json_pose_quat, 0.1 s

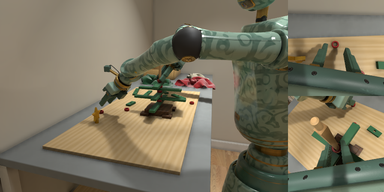R 496 -25 173, 56 38 -74, 56 -83 0, 23. L 732 33 73, 62 -30 -73, -45 -89 -2, 40. Base. Camera 467 888 341, 11 -96 -26, -99 -11 0
{"right": {"position": [0.496, -0.025, 0.173], "rotation": [0.107, -0.892, -0.271, -0.345], "gripper": 0.023}, "left": {"position": [0.732, 0.033, 0.073], "rotation": [0.077, 0.903, -0.219, 0.362], "gripper": 0.040}, "base": [0.000, 0.000, 0.000]}

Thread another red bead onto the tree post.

{"right": {"position": [0.496, -0.025, 0.168], "gripper": 0.040}}
